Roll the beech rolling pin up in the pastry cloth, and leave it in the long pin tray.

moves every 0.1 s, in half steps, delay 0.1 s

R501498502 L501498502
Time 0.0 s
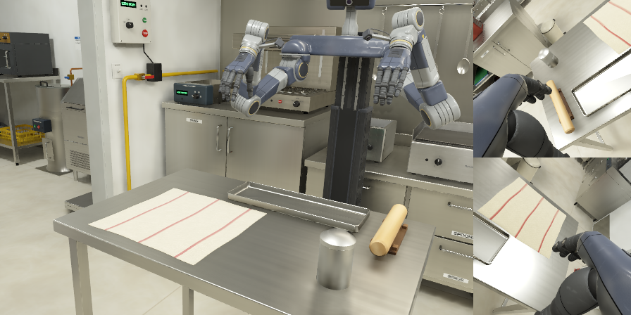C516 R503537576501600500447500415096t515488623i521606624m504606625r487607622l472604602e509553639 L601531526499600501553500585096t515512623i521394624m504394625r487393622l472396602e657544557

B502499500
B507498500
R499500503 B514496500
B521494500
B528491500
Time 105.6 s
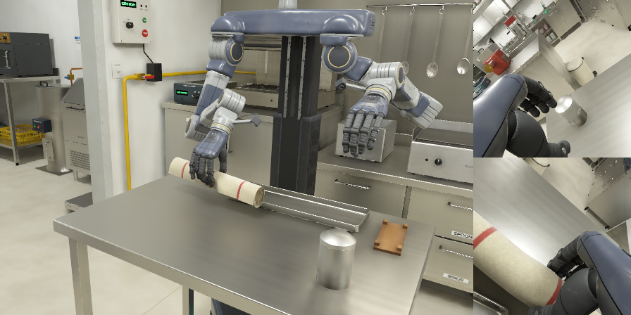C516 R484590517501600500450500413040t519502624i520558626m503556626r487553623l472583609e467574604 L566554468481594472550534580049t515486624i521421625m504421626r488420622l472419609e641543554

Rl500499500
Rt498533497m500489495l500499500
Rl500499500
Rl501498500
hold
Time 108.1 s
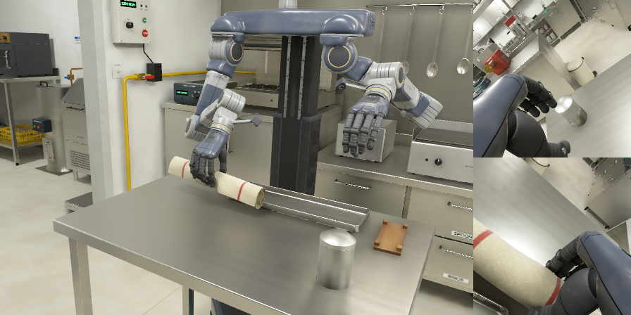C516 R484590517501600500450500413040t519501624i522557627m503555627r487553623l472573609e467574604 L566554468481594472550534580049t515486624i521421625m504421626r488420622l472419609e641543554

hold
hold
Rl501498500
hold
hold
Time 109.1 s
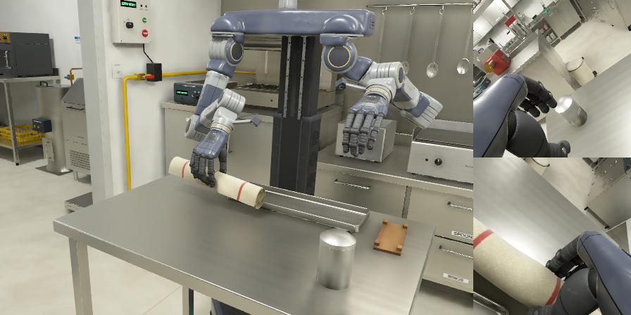C516 R484590517501600500450500413040t519501624i522557627m503555627r487553623l472570609e467574604 L566554468481594472550534580049t515486624i521421625m504421626r488420622l472419609e641543554

Rl500499500
Rl500498500
hold
hold
Rl501498500
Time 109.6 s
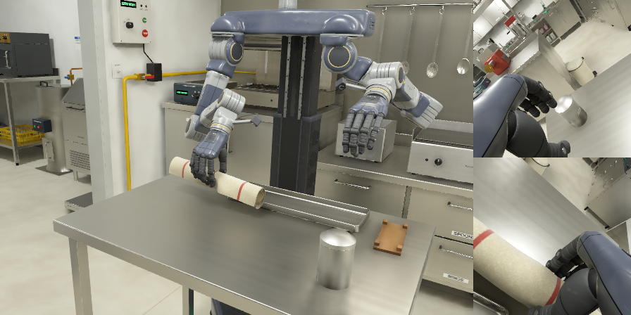C516 R484590517501600500450500413040t519501624i522557627m503555627r487553623l472568609e467574604 L566554468481594472550534580049t515486624i521421625m504421626r488420622l472419609e641543554

hold
hold
Rl500498500
hold
hold
Rl500498500
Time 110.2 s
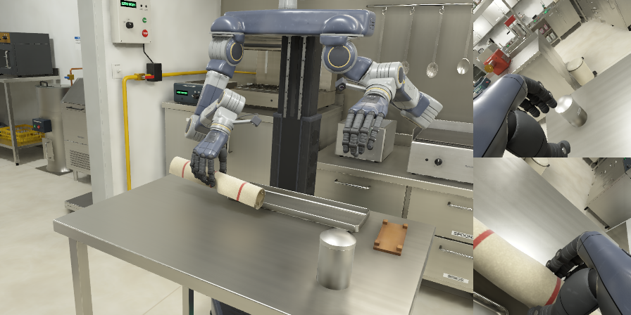C516 R484590517501600500450500413040t519502624i522557627m503555627r487553623l472565609e467574604 L566554468481594472550534580049t515486624i521421625m504421626r488420622l472419609e641543554

hold
hold
Rl501498500
hold
hold
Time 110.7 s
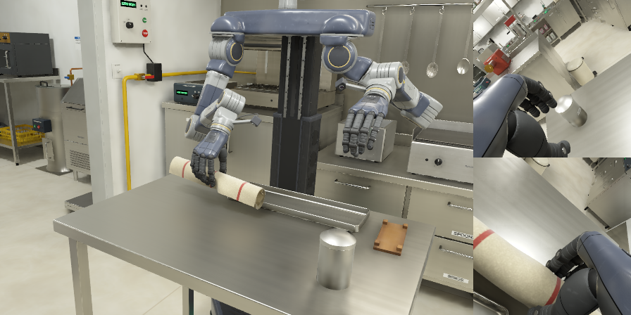C516 R484590517501600500450500413040t519501624i522557627m503555627r487553623l472562609e467574604 L566554468481594472550534580049t515486624i521421625m504421626r488420622l472419609e641543554

Rl500499500
Rl500499500
hold
Rl500499500
Rl500499500
Rl500499500
Rl500498500
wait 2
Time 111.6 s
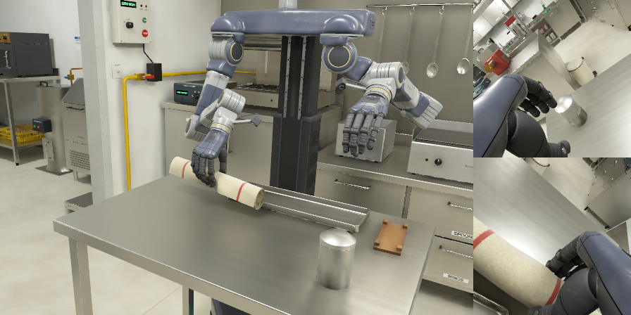C516 R484590517501600500450500413040t519501624i522557627m503555627r487553623l472559609e467574604 L566554468481594472550534580049t515486624i521421625m504421626r488420622l472419609e641543554

Rl500498500
hold
hold
Rl500498499
hold
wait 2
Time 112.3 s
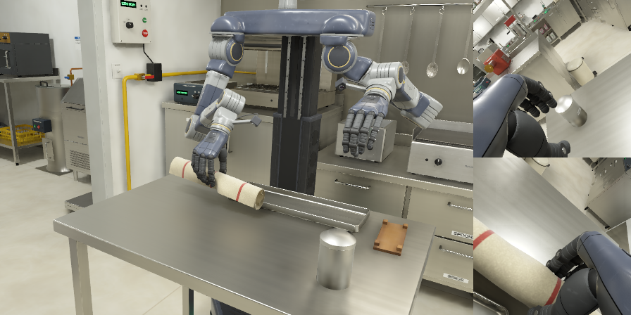C516 R484590517501600500450500413040t519501624i522557627m503555627r487553623l472555609e467574604 L566554468481594472550534580049t515486624i521421625m504421626r488420622l472419609e641543554

hold
hold
hold
hold
hold
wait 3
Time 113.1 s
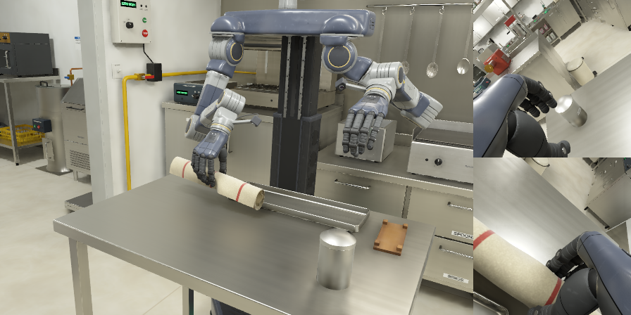C516 R484590517501600500450500413040t519501624i522557627m503555627r487553623l472555608e467574604 L566554468481594472550534580049t515486624i521421625m504421626r488420622l472419609e641543554

hold
hold
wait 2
Ri498480492
hold
hold
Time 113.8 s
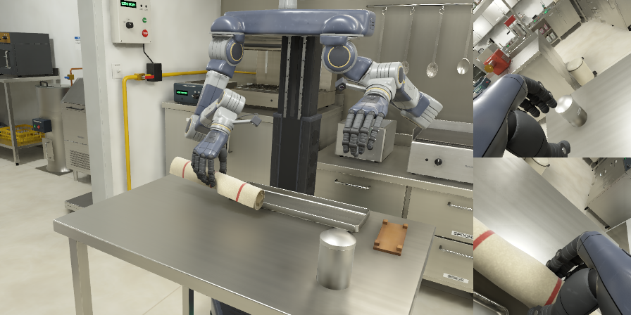C516 R484590517501600500450500413040t519501624i523557627m503555627r487553623l472555608e466574604 L566554468481594472550534580049t515486624i521421625m504421626r488420622l472419609e641543554

hold
Ri494482492
R503498503
R513496501500498500500
R525494498
